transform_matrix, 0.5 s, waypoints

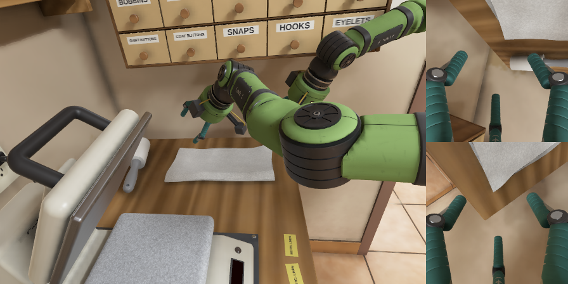R 578 112 983, 42 15 -89, 53 76 38, 87. L 745 294 993, 66 13 -74, -64 61 -47, 86. Camera 191 610 1363, 69 -45 -56, -61 -79 -11
right matrix: -0.737 0.528 0.422 0.578 0.632 0.760 0.152 0.112 -0.241 0.378 -0.894 0.983; gripper: 0.087
left matrix: -0.385 -0.640 0.664 0.745 -0.785 0.606 0.128 0.294 -0.485 -0.472 -0.736 0.993; gripper: 0.086

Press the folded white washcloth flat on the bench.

right matrix: -0.794 0.514 0.323 0.530 0.579 0.803 0.144 0.114 -0.185 0.302 -0.935 1.001; gripper: 0.091
left matrix: -0.433 -0.710 0.555 0.675 -0.804 0.582 0.118 0.317 -0.407 -0.395 -0.823 1.012; gripper: 0.089
